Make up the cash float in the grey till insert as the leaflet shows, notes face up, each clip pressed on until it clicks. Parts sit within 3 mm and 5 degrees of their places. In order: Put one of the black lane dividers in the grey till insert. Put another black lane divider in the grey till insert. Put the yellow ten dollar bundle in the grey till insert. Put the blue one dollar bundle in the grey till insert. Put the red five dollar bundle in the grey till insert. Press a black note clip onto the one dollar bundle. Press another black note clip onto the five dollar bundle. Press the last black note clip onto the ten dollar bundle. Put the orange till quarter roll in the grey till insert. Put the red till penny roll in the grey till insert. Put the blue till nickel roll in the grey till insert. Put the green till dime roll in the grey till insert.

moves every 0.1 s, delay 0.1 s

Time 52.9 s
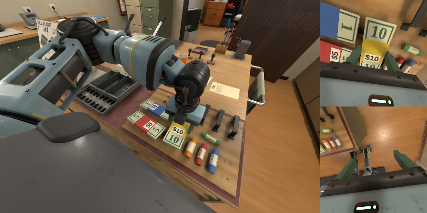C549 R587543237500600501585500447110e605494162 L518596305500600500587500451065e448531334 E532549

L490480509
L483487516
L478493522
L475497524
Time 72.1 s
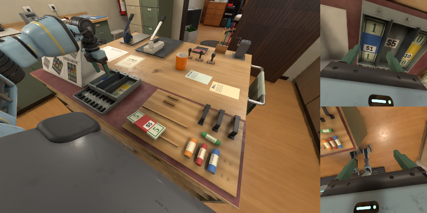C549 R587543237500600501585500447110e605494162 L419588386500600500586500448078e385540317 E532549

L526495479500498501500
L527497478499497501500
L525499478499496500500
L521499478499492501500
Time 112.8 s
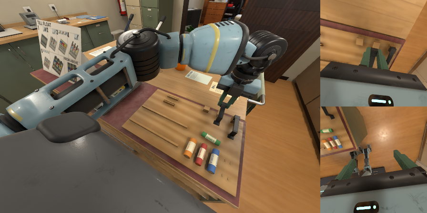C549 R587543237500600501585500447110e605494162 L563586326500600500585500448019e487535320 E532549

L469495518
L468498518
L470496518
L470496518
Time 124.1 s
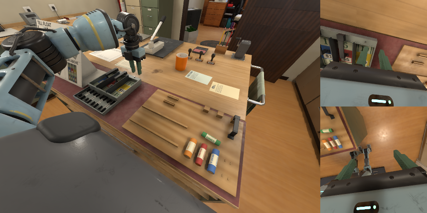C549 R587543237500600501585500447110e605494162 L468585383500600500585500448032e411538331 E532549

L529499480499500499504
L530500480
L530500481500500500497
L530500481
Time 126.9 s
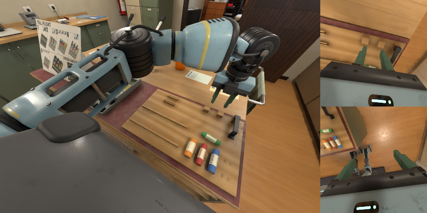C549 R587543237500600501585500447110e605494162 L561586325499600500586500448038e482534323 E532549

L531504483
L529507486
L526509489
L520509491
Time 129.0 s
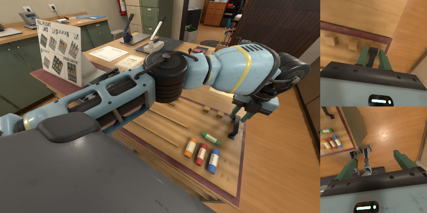C549 R587543237500600501585500447110e605494162 L579597316500600500585500448034e502541307 E532549

L500501500500500500494
hold
hold
hold
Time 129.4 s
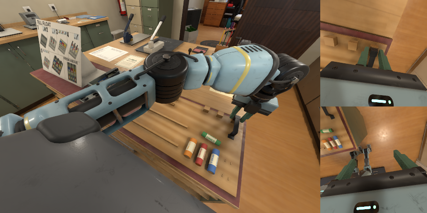C549 R587543237500600501585500447110e605494162 L579597316500600500585500448029e502542307 E532549

hold
hold
L500499500500500500471
hold
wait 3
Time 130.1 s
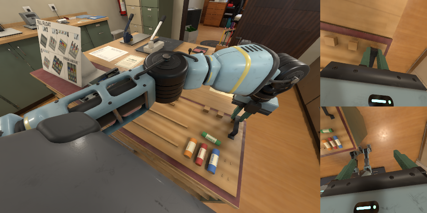C549 R587543237500600501585500447110e605494162 L579597316500600500585500448019e502542307 E532549

hold
L500493500
L500486500
L499479500
L495476502
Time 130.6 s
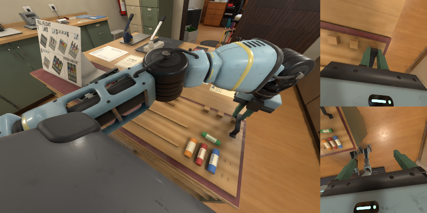C549 R587543237500600501585500447110e605494162 L579593316500600500585500448019e502540307 E532549

L486481507
L477489512
L470494516500500500500
L468495517
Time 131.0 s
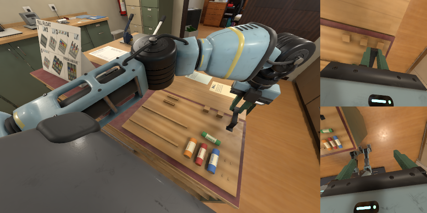C549 R587543237500600501585500447110e605494162 L571586319500600500585500448019e496535312 E532549

L468496518e468493523
L468497518
L469497518
L469498519
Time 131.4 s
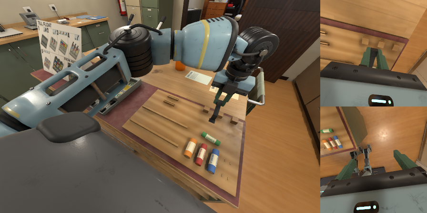C549 R589538232500600501585500447110e608488157 L561580322501600500585500448019e485528318 E532549

L469498520
L469500519
L469500519
L470500520
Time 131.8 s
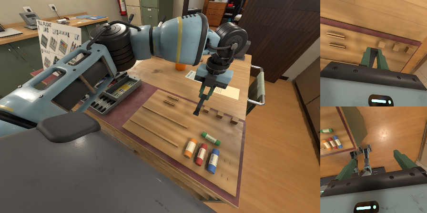C549 R589538231500600501585500447110e608488157 L547579330501600500585500448019e472528325 E532549

L470500521
L469500521
L469500520
L470500519
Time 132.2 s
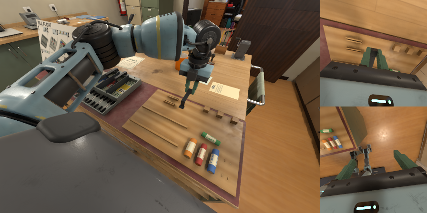C549 R589538231500600501585500447110e608488157 L534579340500600500585500448019e459529329 E532549

L470500520
L470500521e473498503
L470500520
L469499520
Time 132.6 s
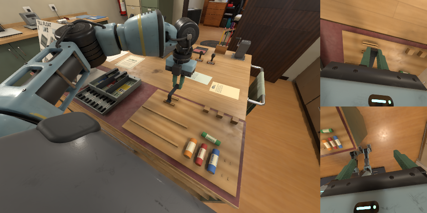C549 R587543237500600501585500447110e605494162 L518585353500600500585500448019e444534335 E532549

L469499520
L469501519
L470501519
L470499520
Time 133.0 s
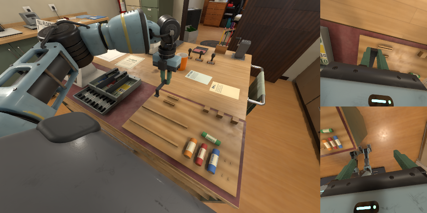C549 R587543237500600501585500447110e605494162 L504584361500600500585500448019e433535335 E532549

L469499521
L468500520
L469500520
L469500520
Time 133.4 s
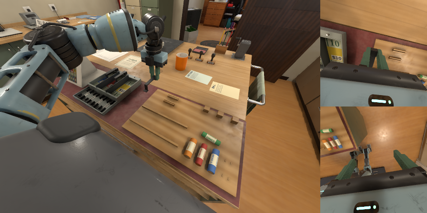C549 R587543237500600501585500447110e605494162 L491584370500600500585500448019e424536334 E532549

L469500520e483498496
L469500520
L470499520
L469501520
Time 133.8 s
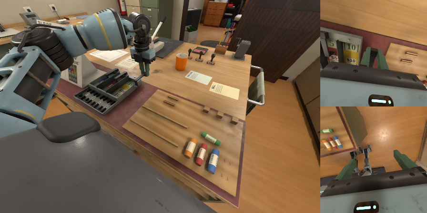C549 R589538232500600501585500447110e608488157 L481579374500600500585500448019e419531328 E532549

L470500520
L471503519
L478510515
L484517511
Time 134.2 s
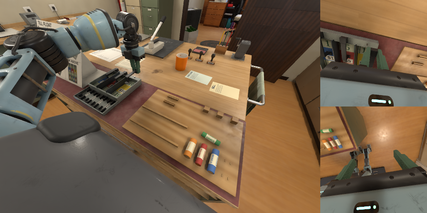C549 R589538232500600501585500447110e608488157 L468580382501600500585499448019e415532327 E532549

L491519506
L496516503
L499510501
hold
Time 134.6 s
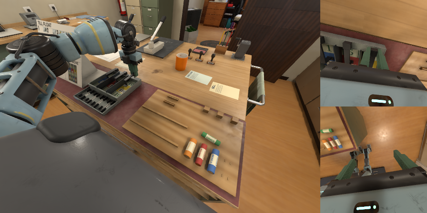C549 R589538231500600501585500447110e608488157 L465588385500600500585500448019e413535327 E532549

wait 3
L500499499
hold
L499500499
L499500499
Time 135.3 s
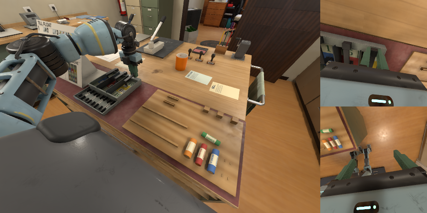C549 R589538231500600501585500447110e608488157 L464588385500600500585500448019e413536327 E532549

hold
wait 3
L501501500
hold
hold
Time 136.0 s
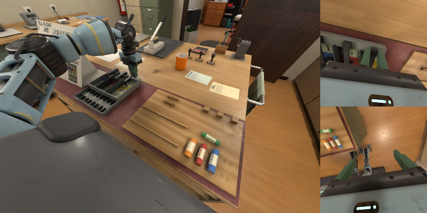C549 R589538232500600501585500447110e608488157 L464588384500600500585500448019e413536327 E532549

L500501500
hold
L500501500
L500501500
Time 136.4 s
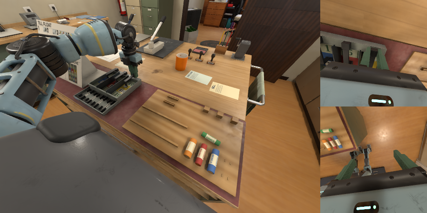C549 R589538232500600501585500447110e608488157 L464588384500600500585500448019e413536327 E532549

L500502500
hold
L500501501
L500501500
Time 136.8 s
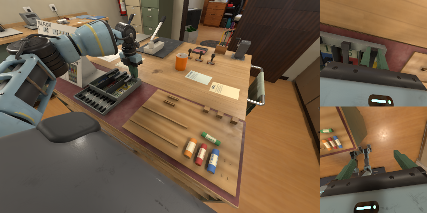C549 R589538232500600501585500447110e608488157 L464589385500600500585500448019e413536327 E532549

L500501500
L500501500
L500501500
L500502500
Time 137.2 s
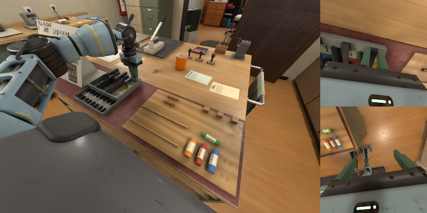C549 R589538232500600501585500447110e608488157 L464589385500600500585500448019e413536327 E532549

hold
hold
L500501500
hold
L500501500
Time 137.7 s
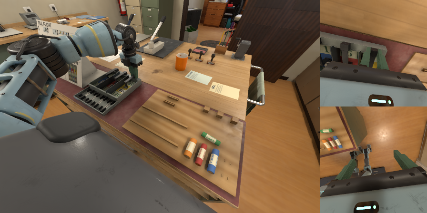C549 R589538232500600501585500447110e608488157 L464590385500600500585500448019e413537327 E532549

hold
L500502500
hold
hold
hold
hold
L500500501
hold
L500499501
hold
L501498501
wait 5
L500500500500500500500
hold
hold
hold
L500500500500500500514
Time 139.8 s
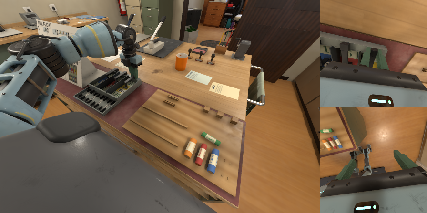C549 R589538232500600501585500447110e608488157 L464590384500600500585500448019e413537327 E532549

hold
hold
hold
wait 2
L500492500
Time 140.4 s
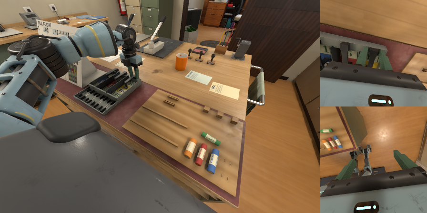C549 R589538232500600501585500447110e608488157 L464590384500600500585500448033e413537327 E532549

L501484500501500500500
L502479498
L504480494
L509486486
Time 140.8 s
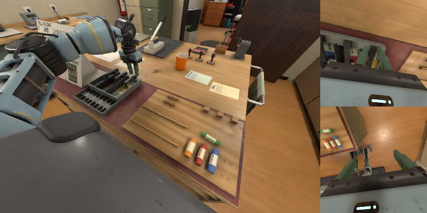C549 R589538231500600501585500447110e608488157 L465585384500600501585500448033e413535327 E532549

L513493478
L516497473
L517500472
L518501471
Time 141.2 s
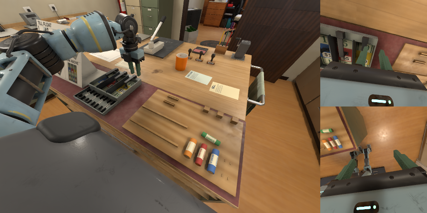C549 R589538232500600501585500447110e608488157 L470581376500600501585501448033e411534326 E532549

L518501471
L518501470
L518501470e500497500
L519501471
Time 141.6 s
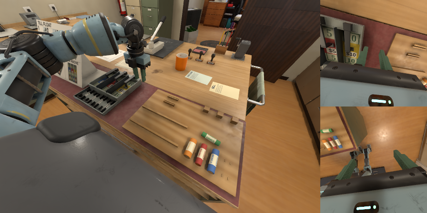C549 R589538232500600501585500447110e608488157 L478581363500600501585501448033e410534326 E532549

L520501471
L519501471
L518501471
L518501471
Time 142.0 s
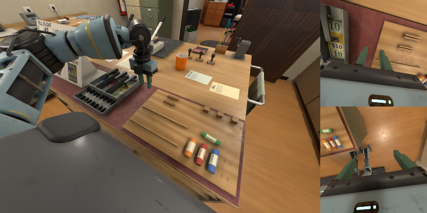C549 R589538231500600501585500447110e608488157 L486581350500600501585501448033e412533326 E532549

L518502471
L518502470e512495504
L518501470
L519500470
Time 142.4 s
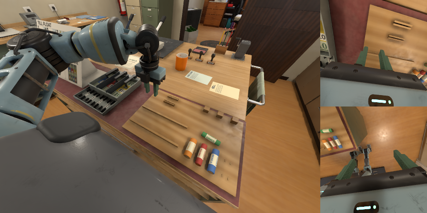C549 R589538231500600501585500447110e608488157 L494582337500600501585501448033e417532328 E532549

L519500470
L518500471
L518501471
L519501471
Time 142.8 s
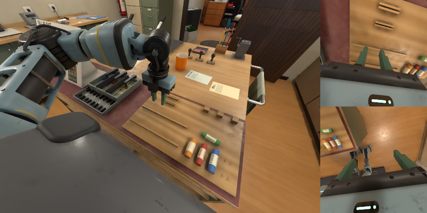C549 R587543237500600501585500447110e605494162 L499587329500600501586500448033e422536334 E532549

L519501472
L519501471e524494502
L519501470
L519501470
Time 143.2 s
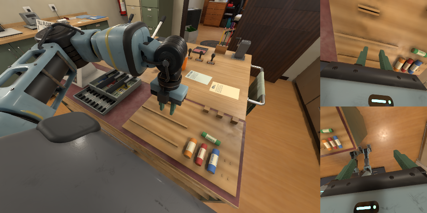C549 R587543237500600501585500447110e605493162 L507588316500600501586501448033e432534335 E532549

L518502470
L518501471
L518501471
L518503471
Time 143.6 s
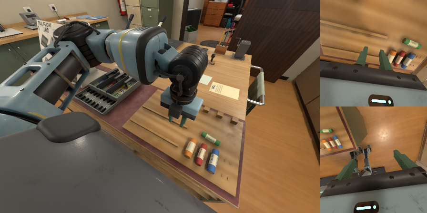C549 R589539232500600501585500447110e608488157 L518583299500600501585501448033e448528331 E532549

L518505472e529497495
L516508475
L514511478
L511512483
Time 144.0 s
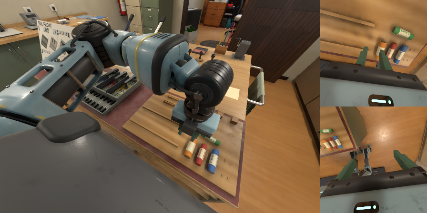C549 R589539232500600501585500447110e608488157 L525586287500600501585501448033e461528328 E532549

L508509489
L504505494
hold
hold
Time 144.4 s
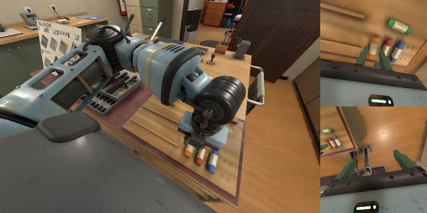C549 R589539232500600501585500447110e608488157 L529589281500600501585501448033e467530327 E532549

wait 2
L500501500
L500503500500500500503
L500505500
L500506500499501500500
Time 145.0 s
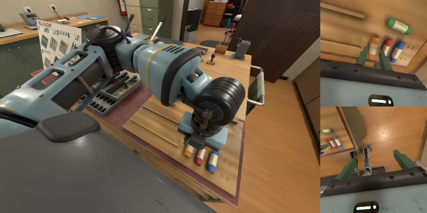C549 R589539232500600501585500447110e608489157 L529590281500600501585500448034e467530327 E532549

L500507500499501500495
L500508500
L499508500
L499507500
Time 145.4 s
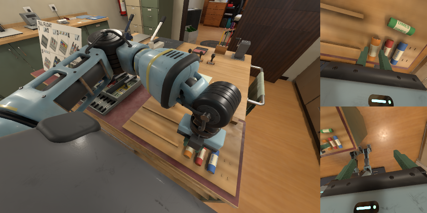C549 R589539232500600501585500447110e608488157 L529593281500600500585500447031e467532327 E532549

L500506501
L500506500
L500505500
L500504500
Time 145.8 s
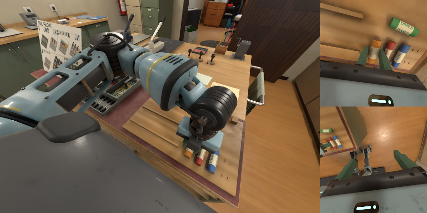C549 R589539232500600501585500447110e608488157 L529596281500600500585500447031e467534327 E532549

hold
L500501500
hold
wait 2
L500500500500500500469
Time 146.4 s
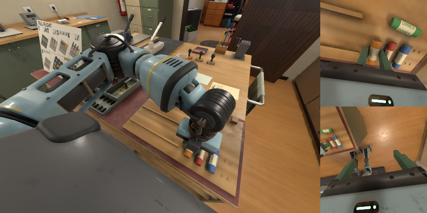C549 R589539232500600501585500447110e608488157 L529597281500600500585500447031e467534327 E532549

hold
hold
hold
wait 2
L500493500
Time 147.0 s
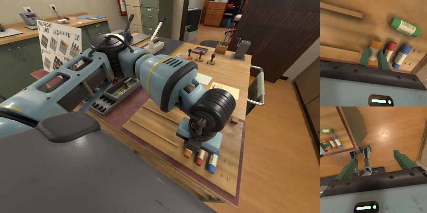C549 R589539232500600501585500447110e608488157 L529597281500600500585500447024e467534327 E532549

L500486500
L499478500
L497474501
L489479506
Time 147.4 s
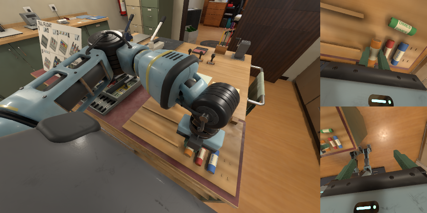C549 R589539232500600501585500447110e608488157 L529592281500600500585500447024e467532327 E532549

L480488512e476491505
L474494516
L472498517
L470500517500500500500
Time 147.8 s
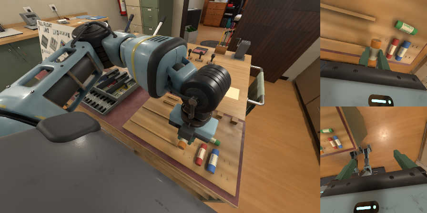C549 R589539232500600501585500447110e608489157 L521586286500600500585500447024e457528329 E532549

L470500517
L470499517
L470499517
L470499517
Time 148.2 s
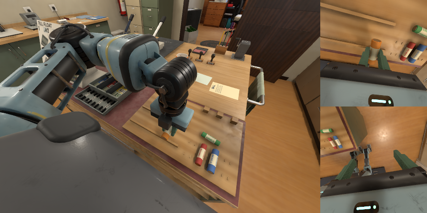C549 R589539232500600501585500447110e608489157 L508586293501600500585499447024e440530331 E532549

L470499518e460501496
L470500517
L470500517
L470500517
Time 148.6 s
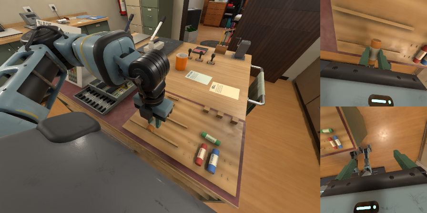C549 R589538231500600501585500447110e608489156 L495585301501600500585499447024e423531329 E532549

L470499518
L470499518
L470499518e464503484
L470500517
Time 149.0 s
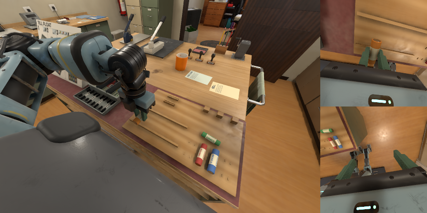C549 R587544237500600501585500447110e605494162 L479591313501600500585499447024e403539328 E532549

L470499517
L470499517
L470499518
L470500518
